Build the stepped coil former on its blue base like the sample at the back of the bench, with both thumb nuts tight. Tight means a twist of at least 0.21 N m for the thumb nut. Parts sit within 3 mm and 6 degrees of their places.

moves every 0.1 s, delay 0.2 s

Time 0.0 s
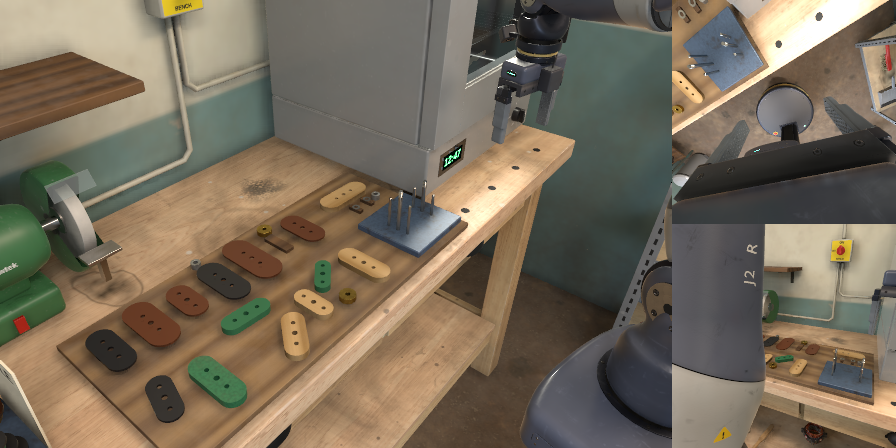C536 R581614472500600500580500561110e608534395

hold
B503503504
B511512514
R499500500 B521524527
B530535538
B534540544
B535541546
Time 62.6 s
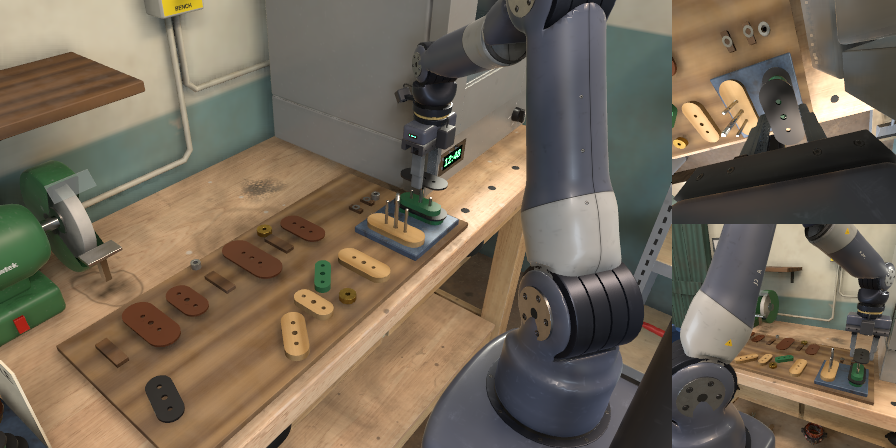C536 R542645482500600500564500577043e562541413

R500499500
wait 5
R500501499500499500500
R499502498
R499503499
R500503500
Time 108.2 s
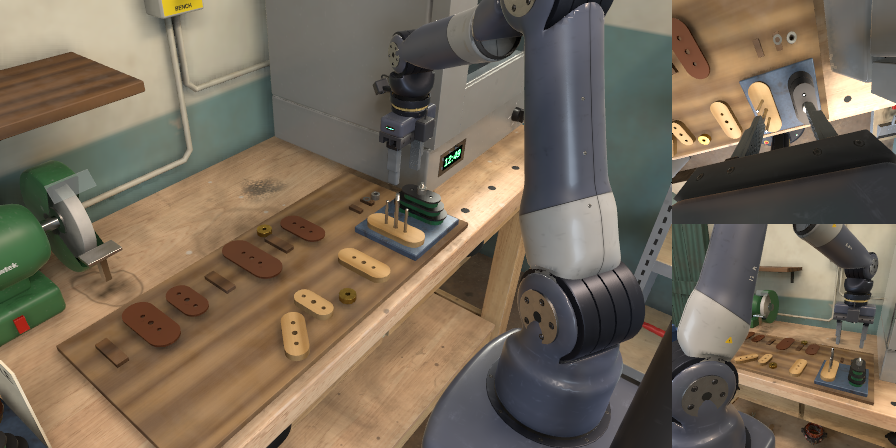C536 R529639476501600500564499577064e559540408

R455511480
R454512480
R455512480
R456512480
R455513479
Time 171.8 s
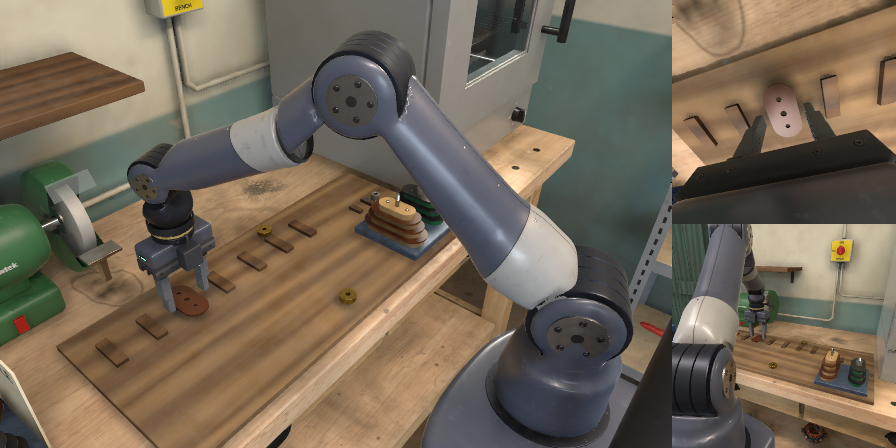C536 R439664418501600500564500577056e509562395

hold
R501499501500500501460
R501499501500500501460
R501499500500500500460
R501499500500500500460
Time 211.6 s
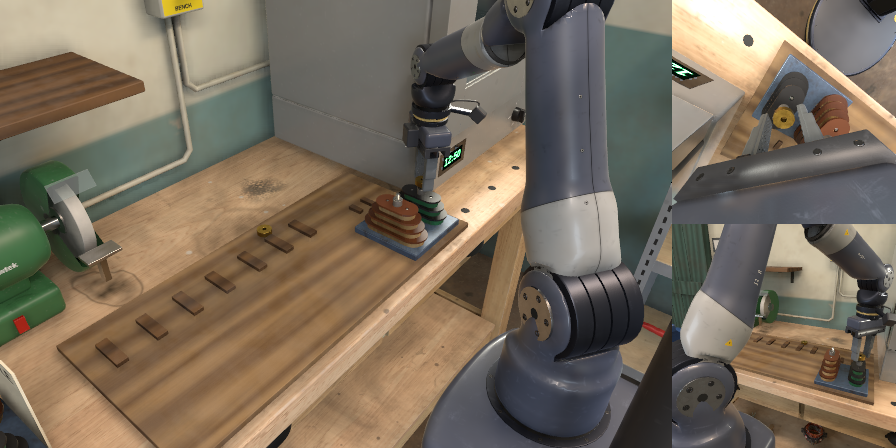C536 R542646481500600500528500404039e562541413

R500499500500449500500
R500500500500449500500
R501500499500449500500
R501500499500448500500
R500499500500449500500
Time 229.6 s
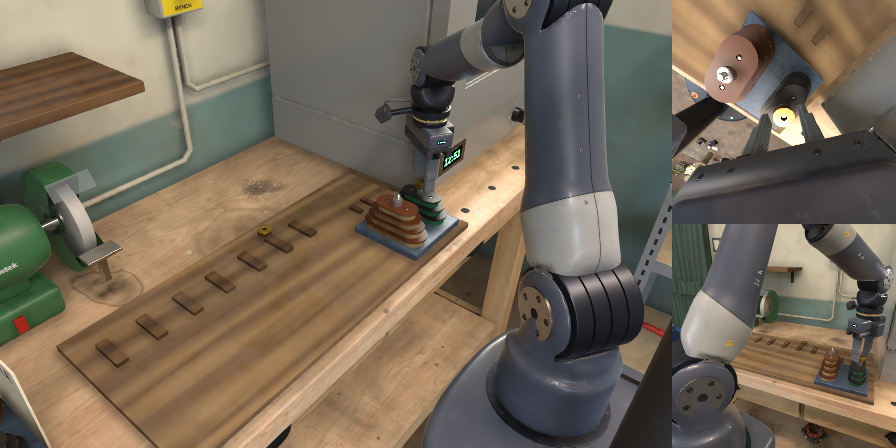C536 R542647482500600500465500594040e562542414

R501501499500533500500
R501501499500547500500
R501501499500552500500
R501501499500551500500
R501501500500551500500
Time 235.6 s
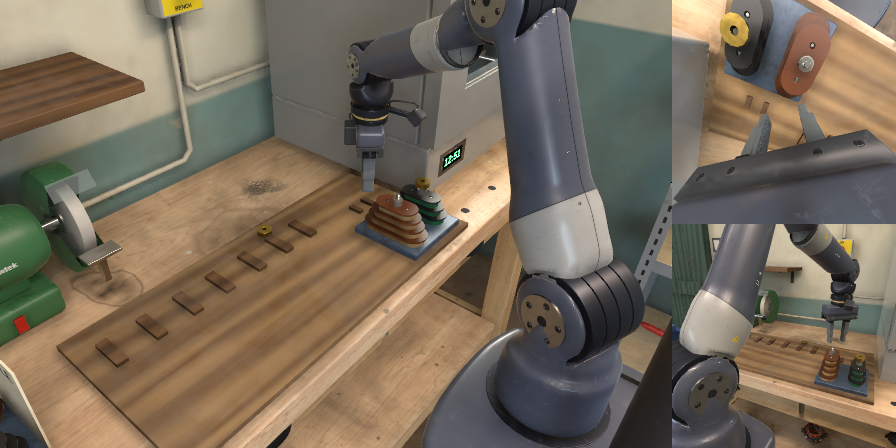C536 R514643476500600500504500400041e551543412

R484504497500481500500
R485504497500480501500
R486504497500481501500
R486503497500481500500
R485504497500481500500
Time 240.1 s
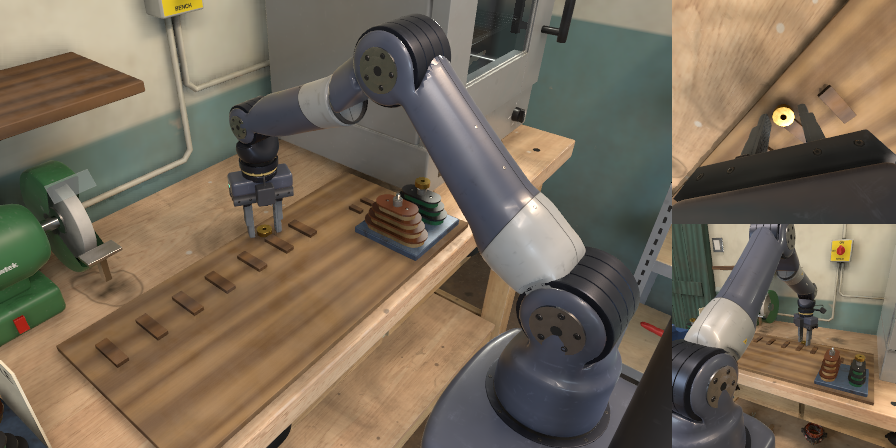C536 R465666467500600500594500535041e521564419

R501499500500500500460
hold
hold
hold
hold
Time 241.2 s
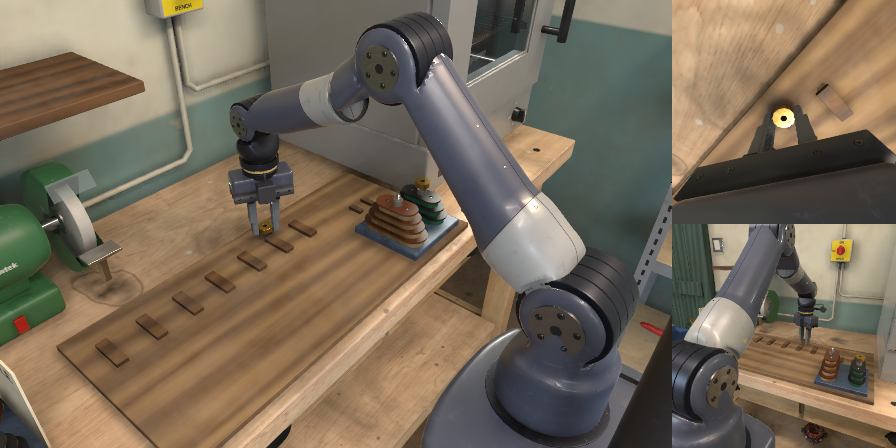C536 R466663467500600500593500536028e522563418

R548478498500489500500
R553479498500487500500
R554479499500487499500
R554479499500487499500
R553478499500486499500
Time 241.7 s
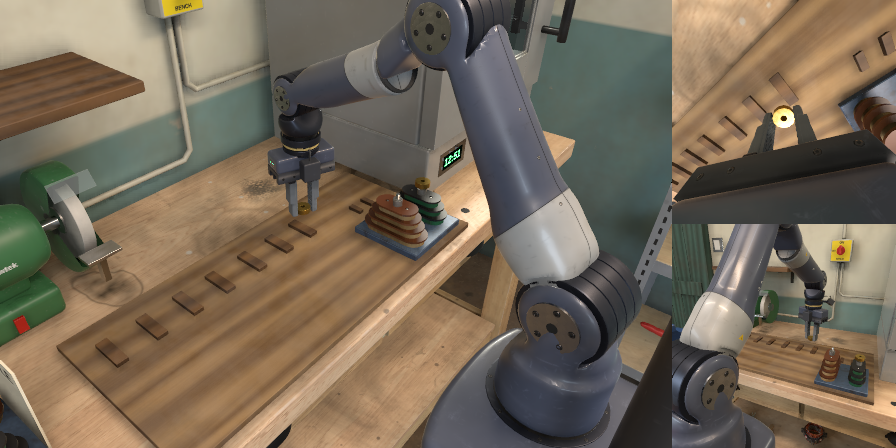C536 R487651466499600500586501551028e537549413

R553478498500486499500
R551480498500487499500
R546485498499489500500
R538490498499492500500
R528495499500495499500
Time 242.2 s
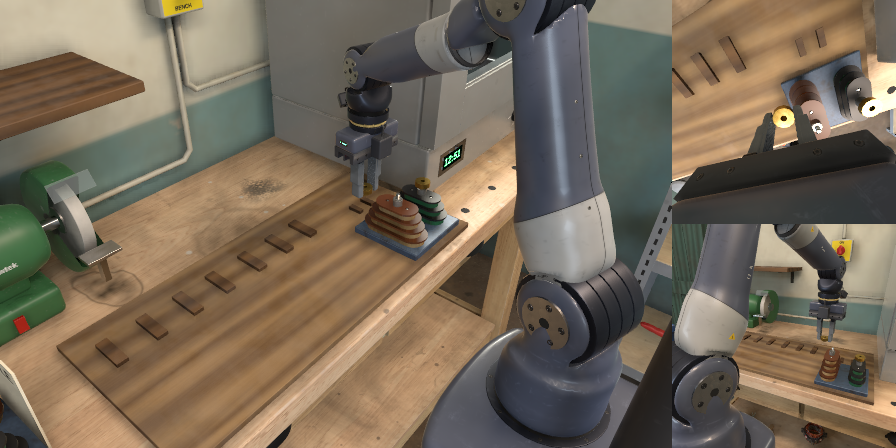C536 R516640466500600500570500571028e555539404

R517499499501497499500
R507502500
R502502500
R500502500
hold
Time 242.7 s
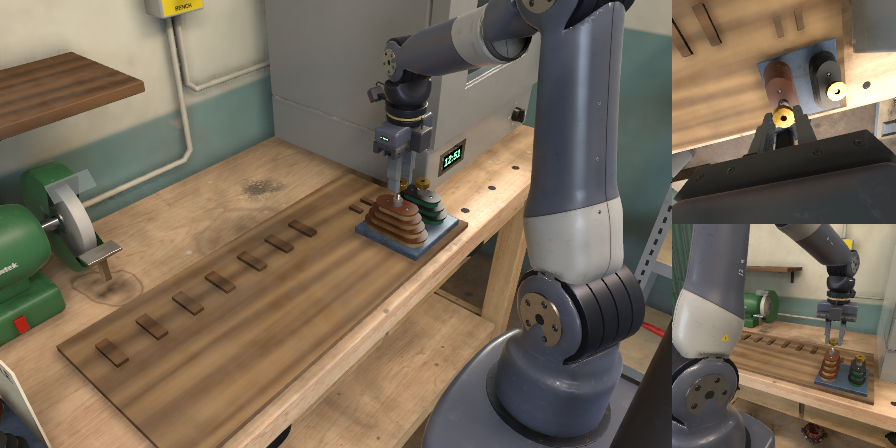C536 R529638465500600500564500577028e561536400

hold
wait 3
R500501500
hold
hold
hold
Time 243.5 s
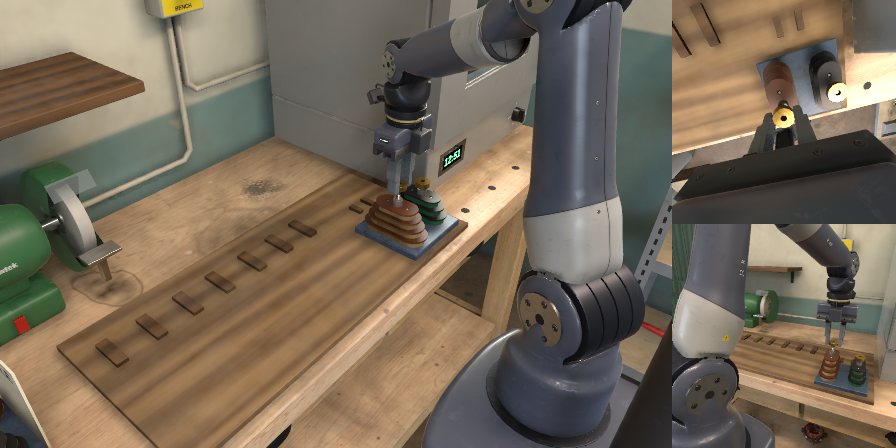C536 R529639465500600500564500577028e561536400

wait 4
R501501499
R501503499
R500504500
R500504500
R500504500
R501502500
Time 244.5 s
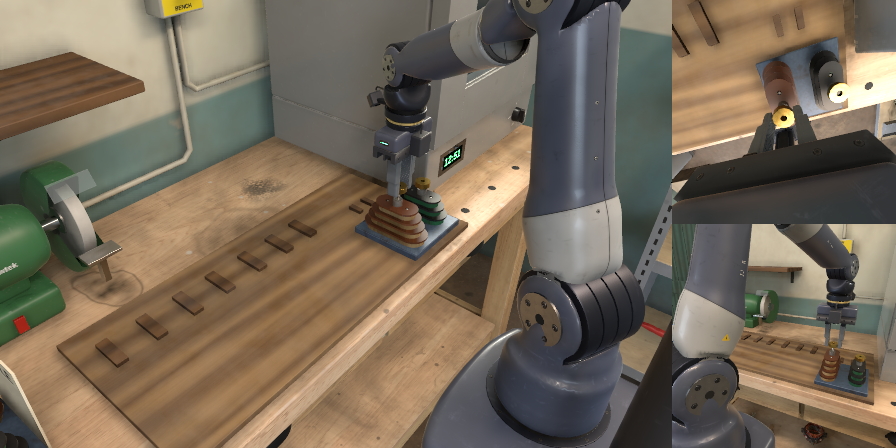C536 R529640465500600500564500577028e560537401

hold
hold
R500501500500507500500
R501502500500517500500
R501501500500528500500
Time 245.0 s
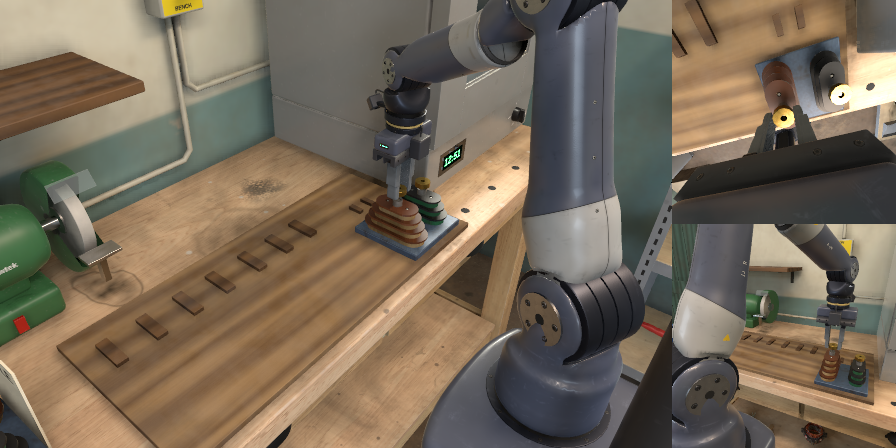C536 R529642465500600500564500577028e560537401

R501500500500537500500
R501500500500544500500
R501500500500548500500
R501500500500549500500
R501500500500548500500
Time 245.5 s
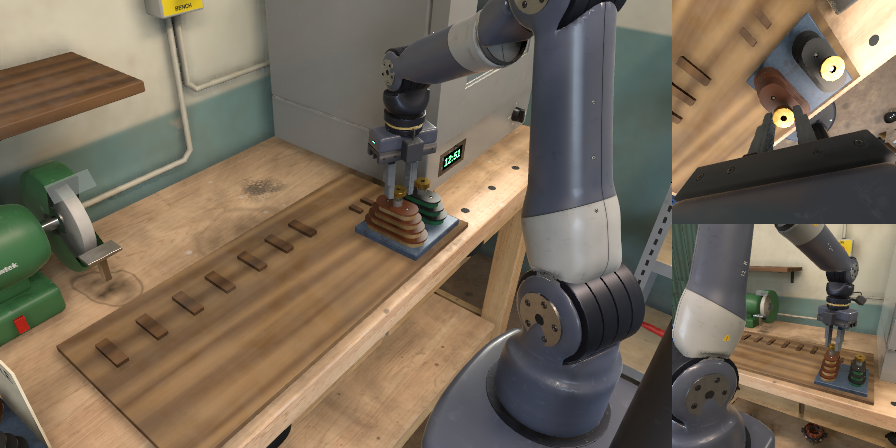C536 R529642465500600500595500531028e560537402

R501500500500549500500
R502500500500549500500
R502500500500550500500
R502500500500549500500
R502500500500549500500
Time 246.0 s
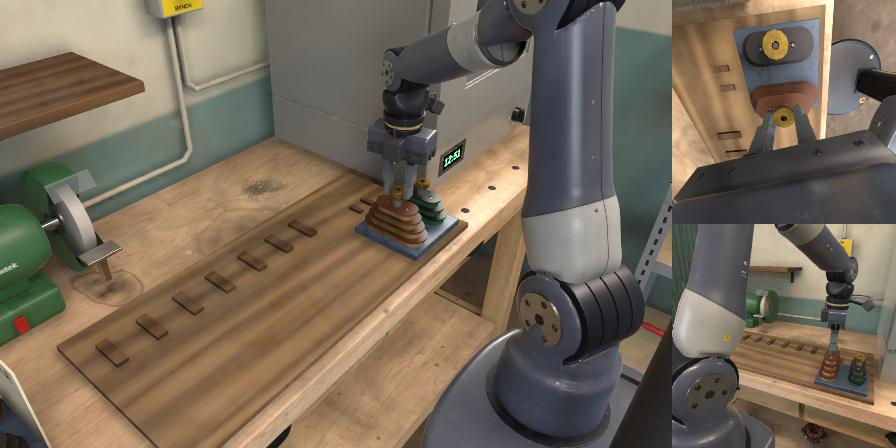C536 R528642465500600500582500443028e560537402

R502500500500549500500
R502500499500549500500
R502500499500550500500
R503500499500549500500
R503500499500548500500
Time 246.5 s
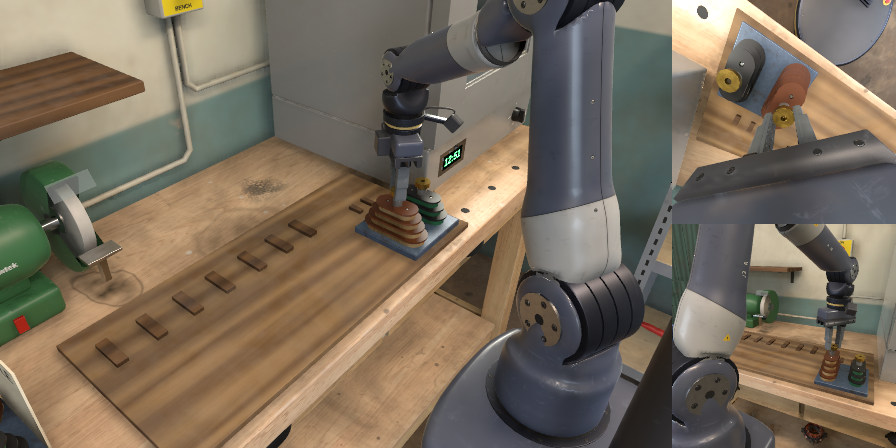C536 R528642465500600500505500400028e560537402

R503500499500549500500
R502500499500546499500
R502500498500529499500
R502500498500510500500
hold
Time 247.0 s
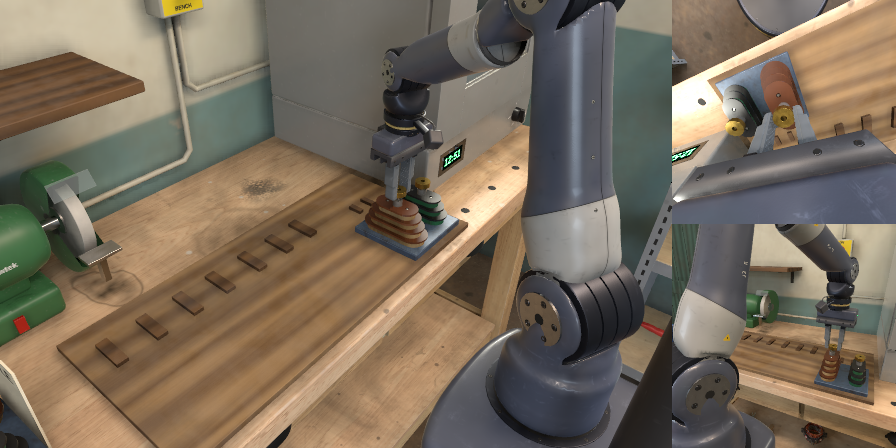C536 R528642466499600500424500434028e560537402

hold
R502500498499489499514
R502500498499475499511
R502500498500461500500
R501500500500452500500
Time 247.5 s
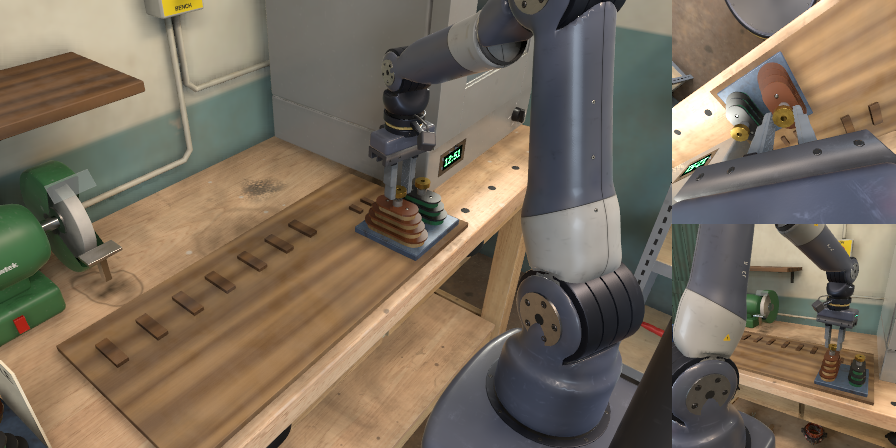C536 R528642466499600500423500437028e560537402

R501500500500447500500
R500500500500447500500
R500499499500447500500
R500499499500447500500
R501499500500447500500
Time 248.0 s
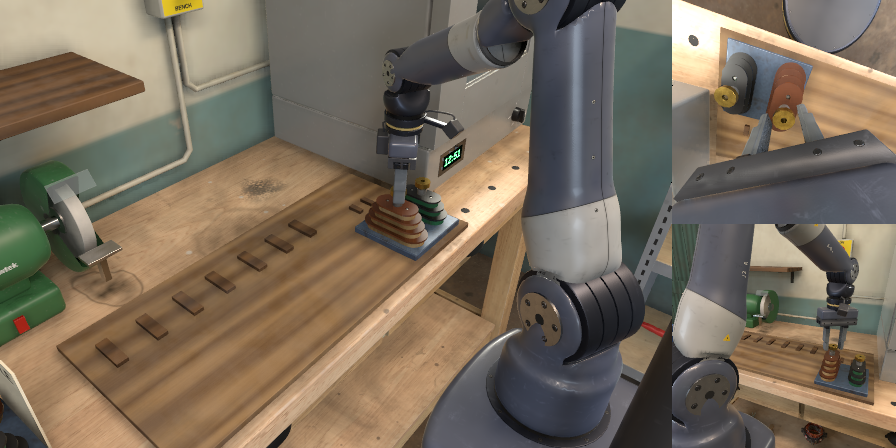C536 R529642465500600500499500400039e560537402

R501500500500447500500
R501500500500447500500
R500500500500447500500
R500500500500447500500
R500500499500447500500
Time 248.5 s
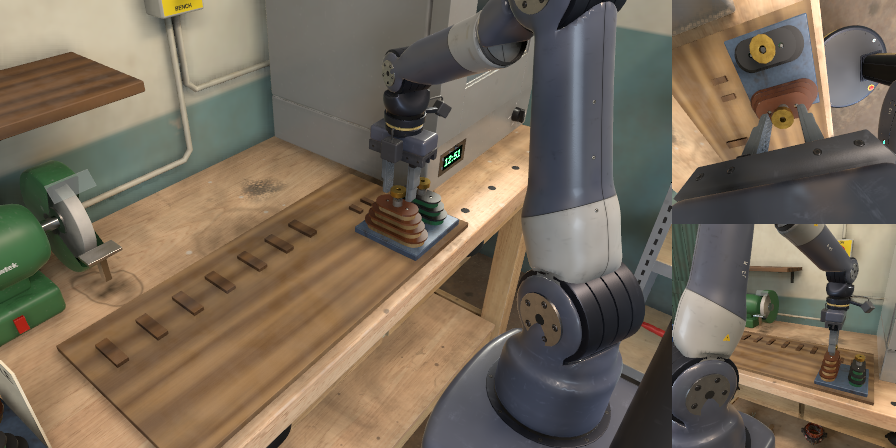C536 R529642465500600500584500446039e560537402

R500500499500447500500
R500499500500447500500
R501499500500447500500
R501500500500446500500
R500500500500447500500
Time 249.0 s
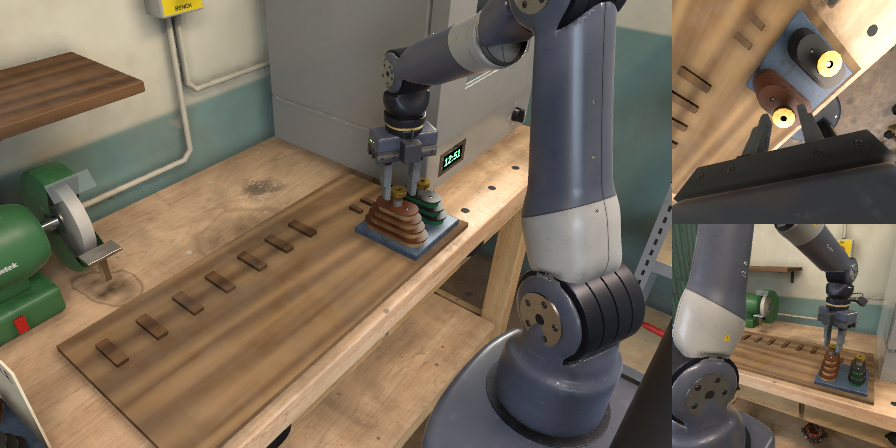C536 R529642465500600500591500541039e560537402

R500499500500447500500
R500499500500446500500
R501499500500447500500
R501500499500447500500
R501500499500446500500
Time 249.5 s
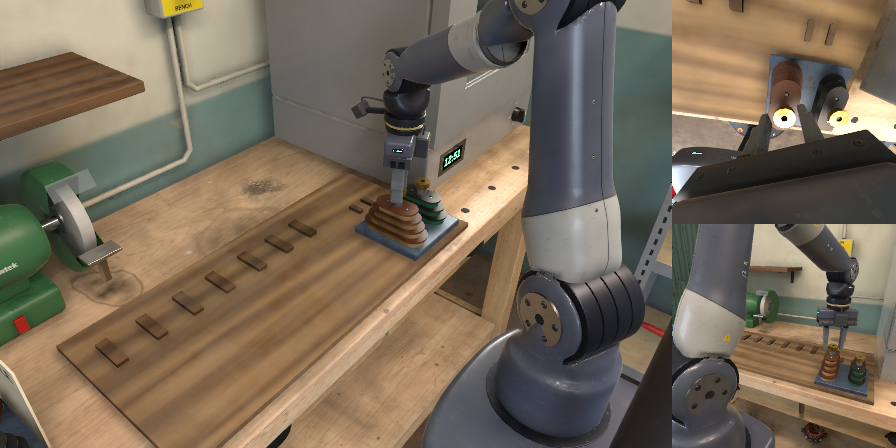C536 R528642465500600500514500599039e560537402

R500500500500447500500
R500499500501447500500
R501499500501448500500
R501499500500447500500
R500500500500447500500
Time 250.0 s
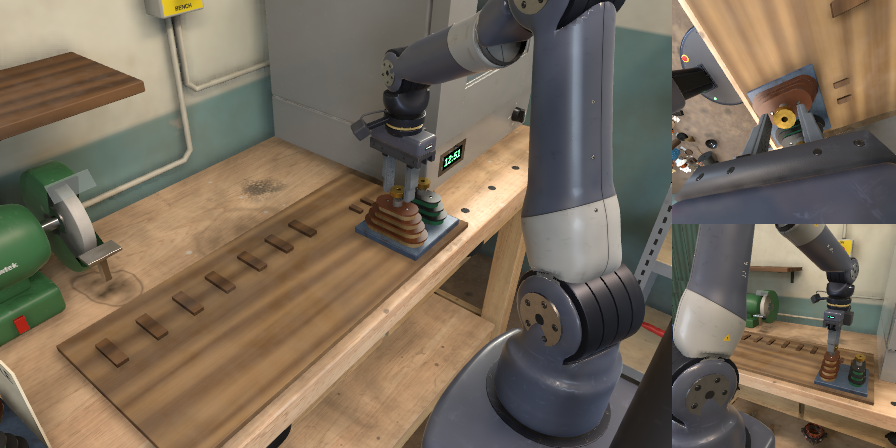C536 R528642465500600500424500565039e560537402

R500500500500451500461
R501500500500476500500
R501499500500507500500
R501499500500532500500
R501499500500548500500
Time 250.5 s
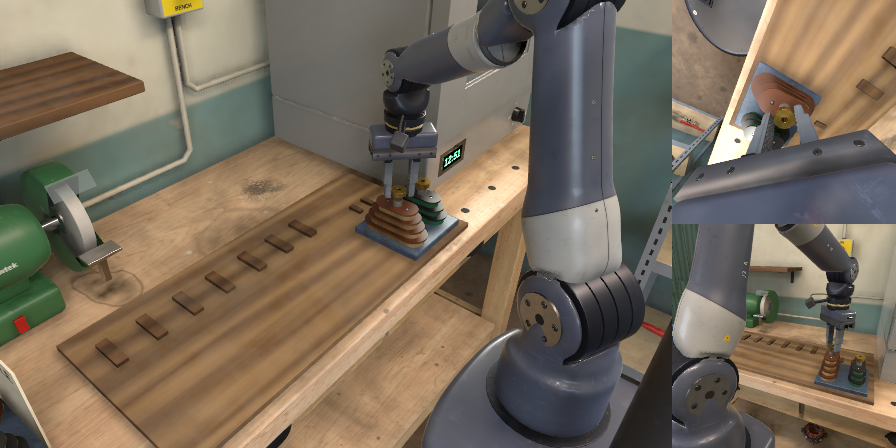C536 R528642465500600500401500489029e560537402

R501499500500554500500
R502499499500554500500
R502499499500554500500
R502500499500554500500
R502499499500555500500
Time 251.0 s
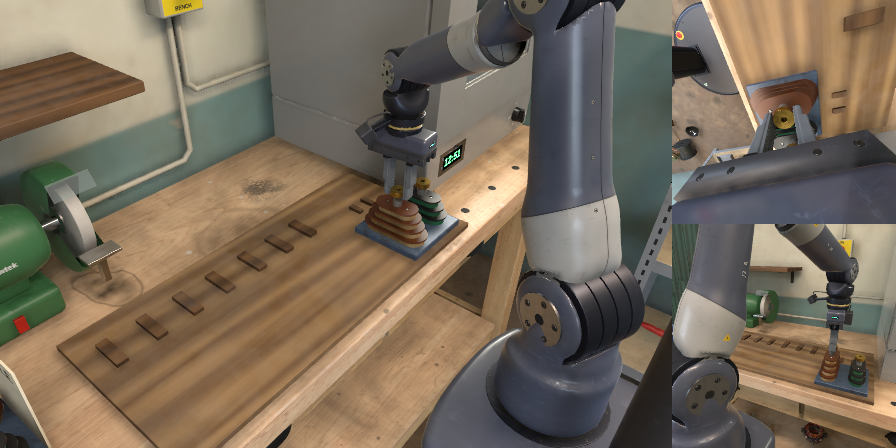C536 R528642465500600500424500565028e560537402

R502499499500555500500
R502499499500554500500
R502499499500554500500
R502499499500554500500
R502499499500554500500
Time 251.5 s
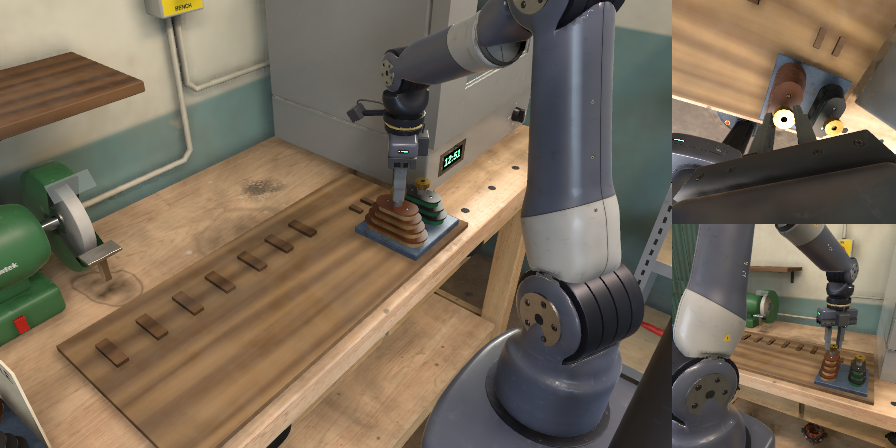C536 R528642466500600500516500599028e560537402

R502499499500554500500
R502499499500553500500
R502499499500553500500
R502499499500554500500
R502499499500554500500
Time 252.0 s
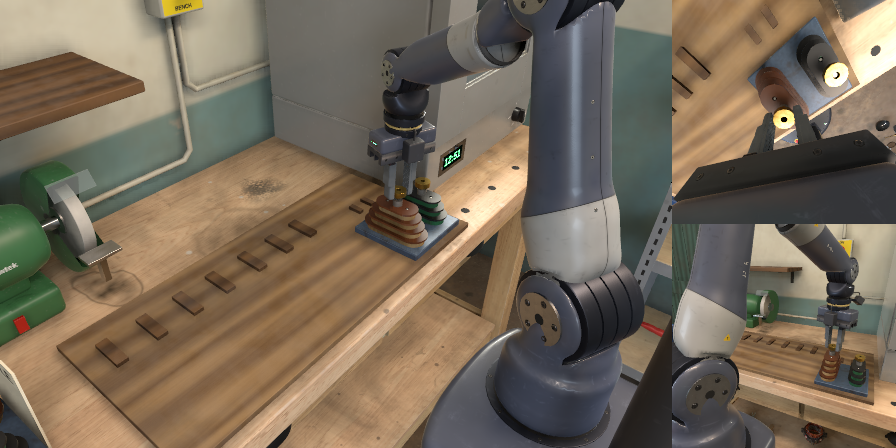C536 R528642466500600500592500539028e560537402

R501499499500554500500
R501499499500554500500
R501499499500553500500
R501499499500554500500
R501499499500553500500
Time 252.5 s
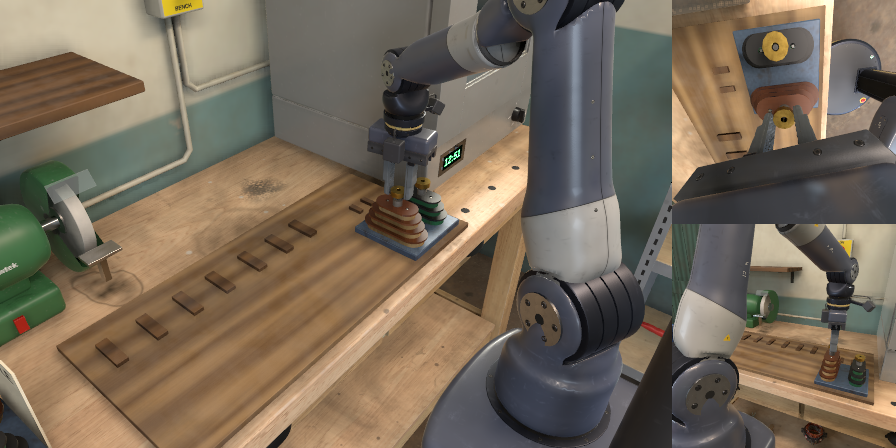C536 R529642466500600500582500442028e560537402

R501499499500554500500
R501499499500554500500
R501499499500554500500
R501499499500554500500
R501499499500553500500
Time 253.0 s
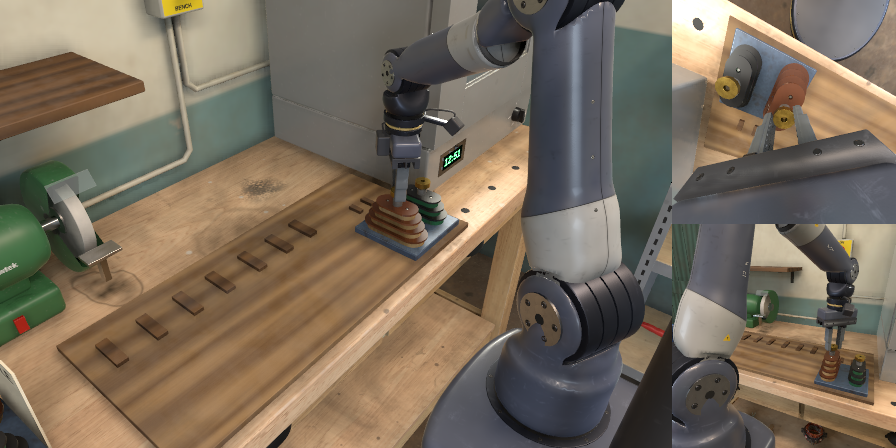C536 R529642465500600500494500400028e560537402

R501499499500550500500
R501499499500532500500
hold
hold
hold
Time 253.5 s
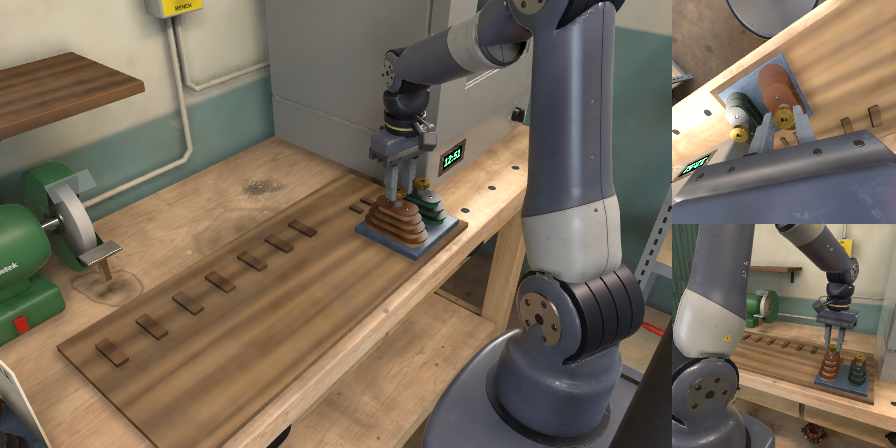C536 R528643465500600500419500441028e560537402

R501499499500488500515
R501499500500475500511
R501499500500461500500
R500499500500451500500
R500499499500447500500
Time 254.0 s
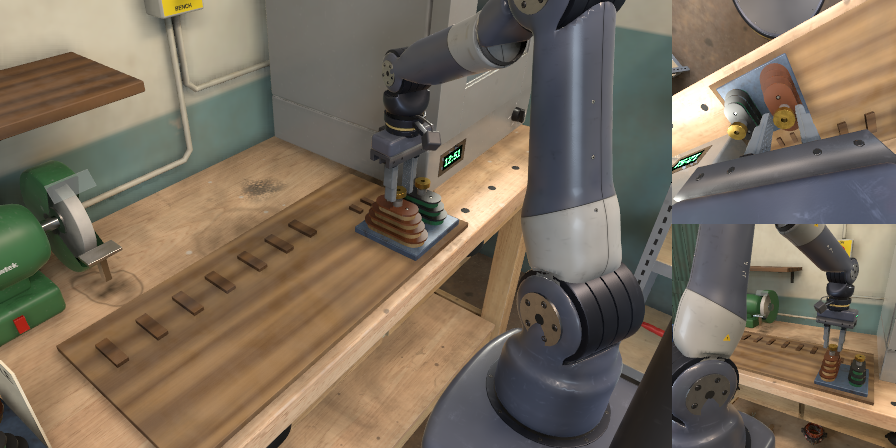C536 R529642465500600500430500428039e560537402

R500499499500447500500
R500499500500447500500
R500500500500447500500
R501500500500448500500
R501500500500448501500
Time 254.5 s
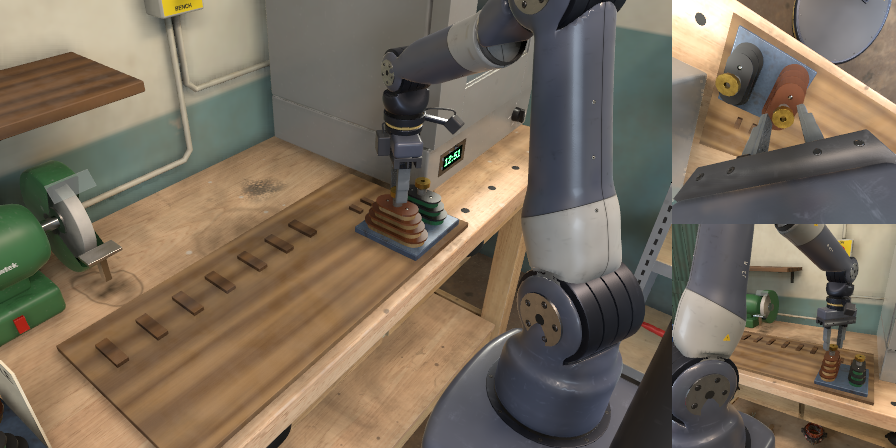C536 R529642465500600500519500402039e560537402

R500500500500448501500
R500500499500447500500
R500500499500446500500
R501499500500447500500
R501499500500447500500
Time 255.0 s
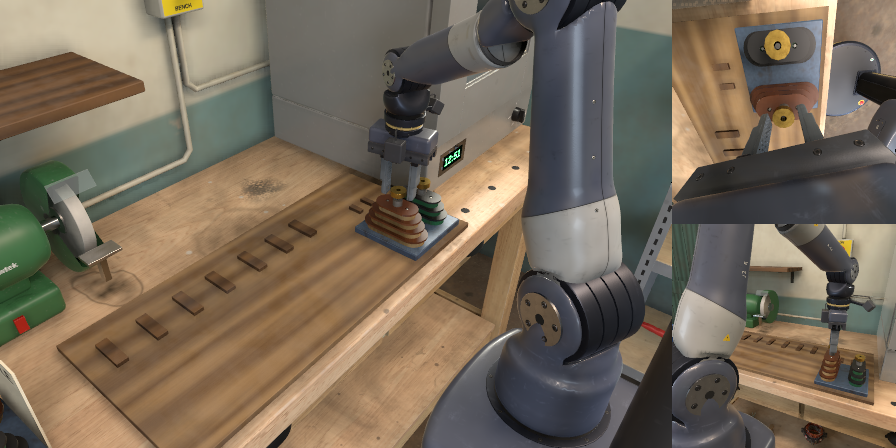C536 R529642465500600500593500463039e560537402

R501499500500447500500
R500500500500447500500
R500500500500447500500
R501500500500447500500
R501499500501447500500
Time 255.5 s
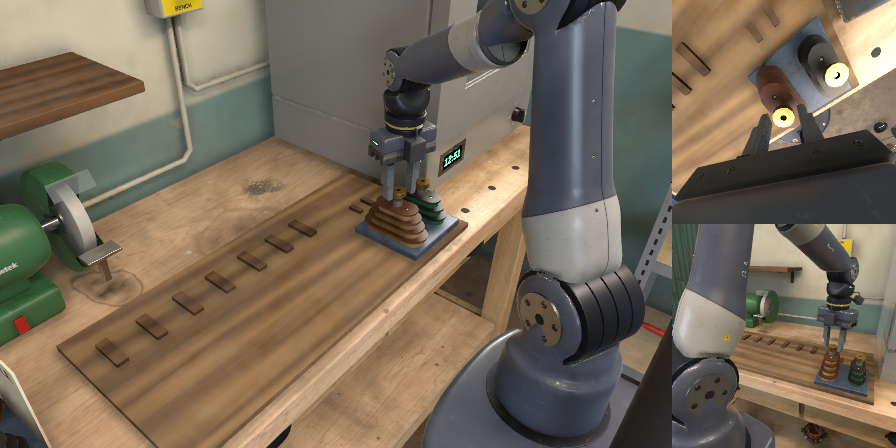C536 R529642465500600500581500559039e560537402

R500499500501447500500
R500499499500446500500
R500500499500446500500
R501500500500447500500
R501500500500448500500
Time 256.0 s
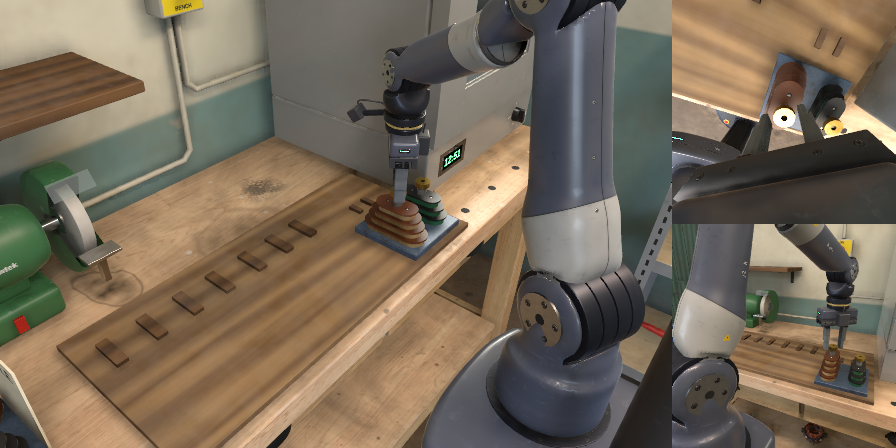C536 R528642465500600500494500600039e560537402

R501500500500447500500
R500500500500447500500
R500499500500447500500
R500499500500446500500
R501500499500452500461
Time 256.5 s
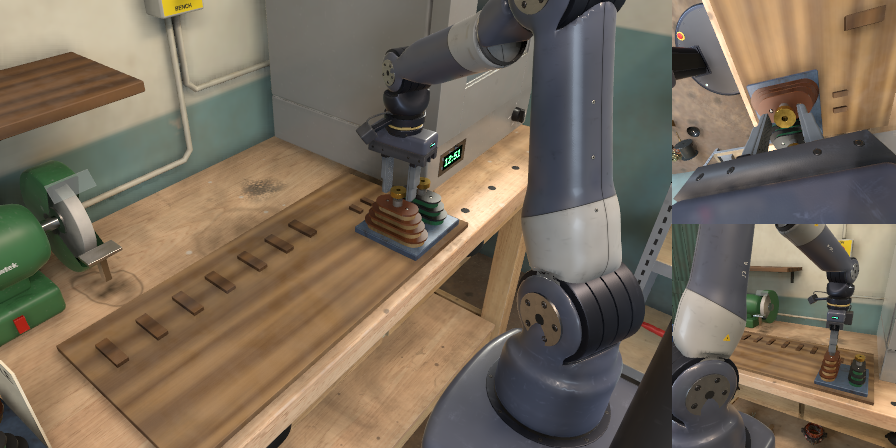C536 R528642465500600500413500550039e560537402

R501501499500477500500
R501501500500506500500
R501500500500531500500
R501500500501548500500
R501500500501555500500
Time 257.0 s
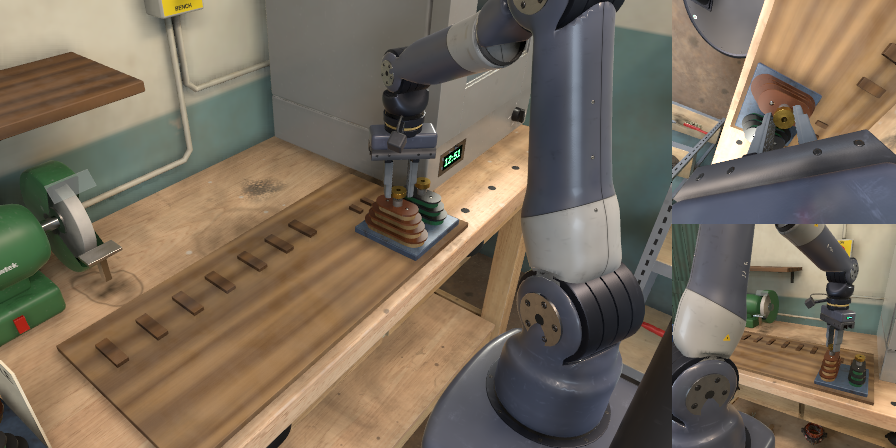C536 R528642465500600500400500496028e560537402

R501500500500554500500
R501500500500553500500
R501500500500554500500
R501500500500554500500
R502500500500555500500
